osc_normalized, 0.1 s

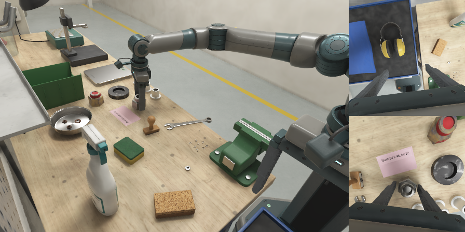R 484 -767 24, 0 0 -100, -35 -94 0, 74. L 631 -63 253, 0 0 -100, 0 -100 0, 128. Camera 937 -60 597, -55 -58 -61, -76 64 8

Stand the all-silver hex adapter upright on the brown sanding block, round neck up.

[-0.001, 0.002, -0.003, 0.000, 0.000, 0.000, 0.47, 0.000, 0.000, 0.000, 0.000, 0.000, 0.000, -1.00]
